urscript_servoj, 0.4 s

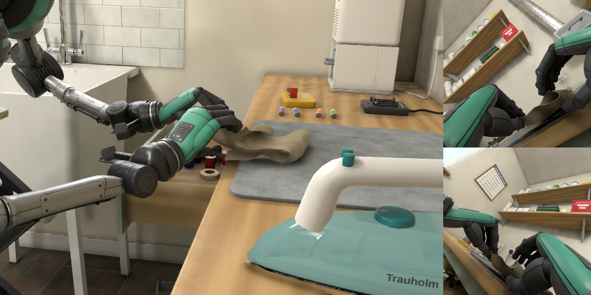R joints 33 22 -60 93 -154 -16 -173, 484 145 212, 49 78 -39, 22 33 92, 31, tips 15 23 124, 21 69 125, 4 68 125, -13 66 122, -28 73 109. L joints -16 43 -18 124 -87 -40 113, 482 230 213, 90 3 -43, -43 -1 -90, 0, tips 14 -41 126, 23 -50 126, 4 -47 126, -12 -47 122, -28 -49 109. Torso joints 245. Camera 607 -720 471, -13 94 -31, 99 15 3
servoj([0.5698, 0.3907, -1.0506, 1.6294, -2.6828, -0.2816, -3.0135]) # right
rq_move(174) # right
set_thumb([0.015, 0.023, 0.124]) # right
set_index([0.021, 0.069, 0.125]) # right
set_middle([0.004, 0.068, 0.125]) # right
set_ring([-0.013, 0.066, 0.122]) # right
set_little([-0.028, 0.073, 0.109]) # right
servoj([-0.2710, 0.7421, -0.3190, 2.1560, -1.5178, -0.6931, 1.9715]) # left
rq_move(255) # left
set_thumb([0.014, -0.041, 0.126]) # left
set_index([0.023, -0.050, 0.126]) # left
set_middle([0.004, -0.047, 0.126]) # left
set_ring([-0.012, -0.047, 0.122]) # left
set_little([-0.028, -0.049, 0.109]) # left
set_torso([0.245])

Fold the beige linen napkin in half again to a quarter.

servoj([0.5718, 0.3995, -1.0532, 1.6281, -2.6821, -0.2894, -3.0085]) # right
rq_move(207) # right
set_thumb([0.015, 0.029, 0.124]) # right
set_index([0.021, 0.063, 0.125]) # right
set_middle([0.004, 0.060, 0.125]) # right
set_ring([-0.013, 0.057, 0.121]) # right
set_little([-0.028, 0.064, 0.109]) # right
set_thumb([0.017, -0.066, 0.116]) # left
set_index([0.020, -0.036, 0.120]) # left
set_middle([0.005, -0.041, 0.122]) # left
